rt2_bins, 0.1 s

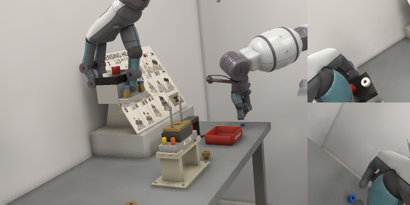R 836 -230 31, -8 -2 -100, 25 -97 0, 15, tips 24 33 133, 26 83 135, 9 54 93. L 749 540 308, 1 0 -100, -99 -17 -1, 44, tips 21 -25 153, 29 -89 154, 6 -90 154. Camera 199 1113 404, 61 -77 -18, -79 -60 -11

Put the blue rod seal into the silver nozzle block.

0 128 128 128 128 128 128 222 128 128 128 128 128 128 128 128 128 128 128 128 128 128 128 192 128 128 128 128 128 128 128 128 128
